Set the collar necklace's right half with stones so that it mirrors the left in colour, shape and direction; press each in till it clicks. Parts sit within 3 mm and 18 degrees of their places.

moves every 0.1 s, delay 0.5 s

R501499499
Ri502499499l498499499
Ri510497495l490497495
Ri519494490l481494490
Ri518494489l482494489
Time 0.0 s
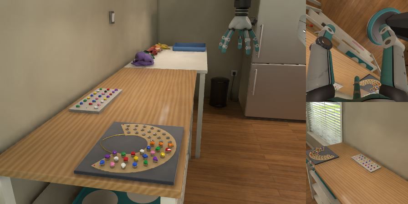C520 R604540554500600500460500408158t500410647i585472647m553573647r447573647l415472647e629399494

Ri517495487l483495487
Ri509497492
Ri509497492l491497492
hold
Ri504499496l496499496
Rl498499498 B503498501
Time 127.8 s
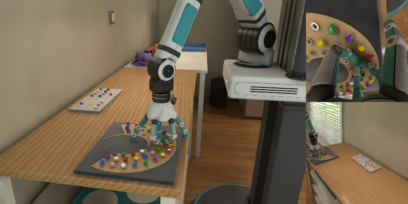C520 R509602440500600499513499401012t500486632i596469641m507511632r492511631l401467640e555453470

R501492501i501500499
Rl499500499
hold
hold
R501498500500505500500
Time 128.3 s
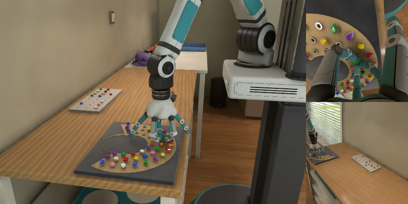C520 R509598440500600500513500401013t500486632i601467639m508512633r492511632l400467639e557451471

R501498500500512500500
R500498501500520501500t500501500
R500498501500526501500
R501498500500529500500m500499499
R501498500500530500500m500498499
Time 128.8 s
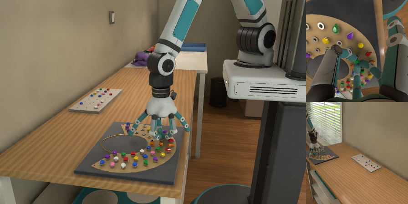C520 R509597440501600500512500401013t500486632i601467638m508512633r491512632l399467638e558451472

R501498500500530500500
R501497501500530500500
R500497501499530500500t500502499
R500498500499530500500
R501499500500530500500i501500500
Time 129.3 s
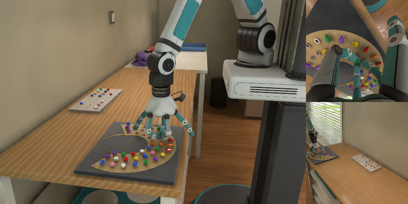C520 R509597440500600500464500407013t500486632i601467638m508512632r491511632l399467638e558451472

R501499500500528500500
R501498501500521500500
R501498501500513500500
R501499501500507500500
R501499501500503500500
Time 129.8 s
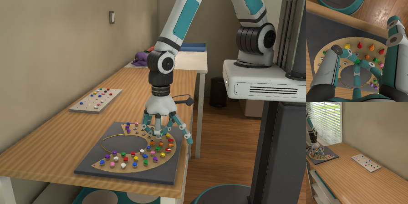C520 R508596439500600500419500441012t500486632i601467638m508511632r491511632l399467638e558450472

R501499501500501500500
hold
hold
hold
hold
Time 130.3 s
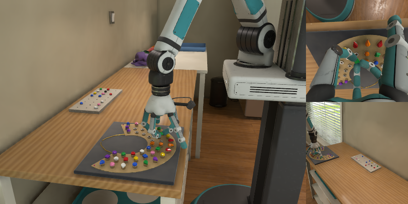C520 R508596439500600500408500462012t500486632i602467638m508511632r491511632l399467638e559450472

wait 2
R501504501
R501509501
R501509500
R501506500500501501500
R501504501
R501503501500500500500
R501502501
R501502501
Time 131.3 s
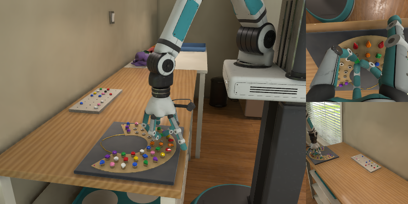C520 R508599440500600500407500462012t500486632i602467638m508511632r491511632l399467638e557452471

hold
hold
hold
R501501500
R501503500
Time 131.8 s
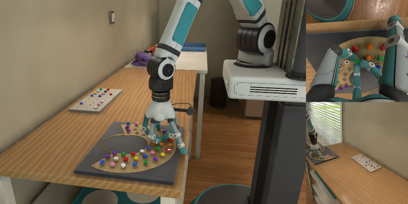C520 R509601440500600500407500463012t500486632i602467638m508511632r491511632l399467638e556453470

R501504501
R501505501
Rt500502499i501500499m499501501
hold
R501501501
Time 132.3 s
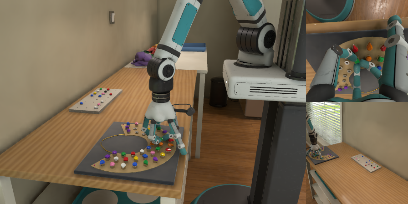C520 R509602440500600500407500463012t500486632i602467638m509511632r491511632l399467638e555453470

R501497501t500503498i499500500
R500494501
R500491501
R500489501t500502499m499498498r501498499
R500490501t500501499r501499499
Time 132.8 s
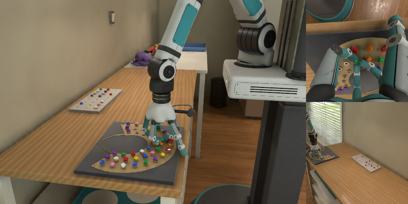C520 R509602439499600500407499462012t500486632i602467638m508510632r491511632l398467638e555454470

R501493501
R502496501t500499502i512496491m500500501r500500501l489496491
Rt500503502m498497501r502497501
Rl491497493
Rt500505500m497496500r503496500
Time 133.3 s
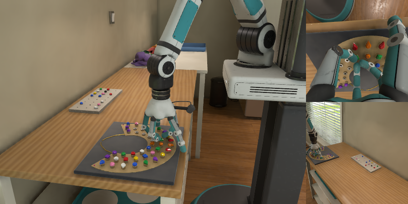C520 R508598440500600500407500463009t500488631i601467638m507510632r492510632l399467638e557451471

Rt500505500m496496501r504496500
R500498501t500498500m500502500r500502500
R497494505500498500500t500493500m502506499r498505499
R493489512500494500500t500489499m505509499r496508499
R486488523500490500500t500492500m504507499r496507499
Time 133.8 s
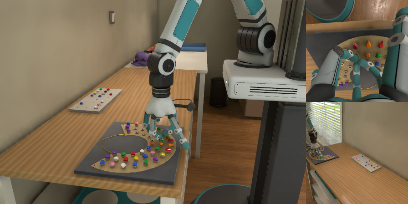C520 R509597440500600500407500463004t500490633i613464630m507508633r493508633l388463629e558451472

R479490533500487500500
R471492543500486500500r499502500
R466493550500485500500
R465494553500485500500
R465494553500486501500
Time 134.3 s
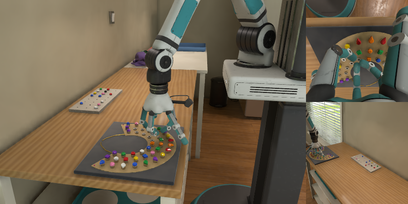C520 R506594443500600500410500457015t500484632i613463629m509513633r491512633l387463629e558450474

R465495553501486501500
R465496553501485501500
R465497553501485500500
R465499553501485500500
R464500552501485501500
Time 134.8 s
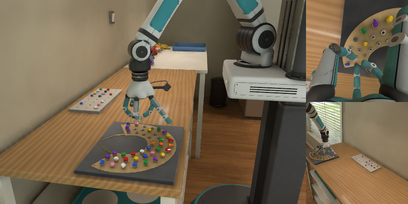C520 R489591468501600499424500434021t500481633i613463629m511515632r489515632l387463629e553450485

R464500552500486501500
R465501553500486501500
R465503553501485501500
R465504553501485500500
R466504551501486500500
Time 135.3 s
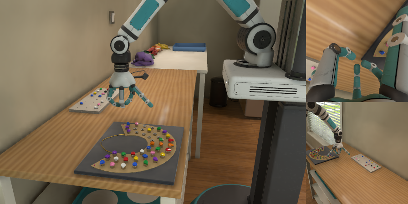C520 R469590496501600499446500416021t500481633i613463629m511515632r489515632l387463629e544455498

R470505546500486501500
R475506537500486501500
R484508525500490501500
R492508514501494501500
R496505506501496501500
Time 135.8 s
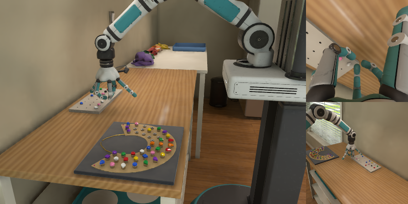C520 R450591525501600499471500404021t500481633i613463629m511515632r489515632l387463629e533468511

R499502503
R500501502
hold
hold
hold
